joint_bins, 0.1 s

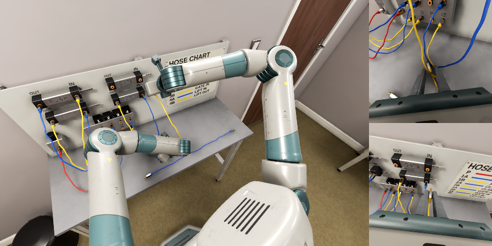R joints 129 28 -107 110 -102 74 -95, 688 -100 374, 71 -1 -71, -2 -100 0, 14. L joints 97 -6 -119 101 -117 96 -36, 608 -22 27, 59 39 -71, 55 -83 0, 29. Torso joints 681. Base. Camera 111 124 868, 54 -38 -75, -52 -85 6

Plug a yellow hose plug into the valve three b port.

128 128 128 128 128 128 128 1 128 130 127 128 127 127 127 51 128 128 128 128
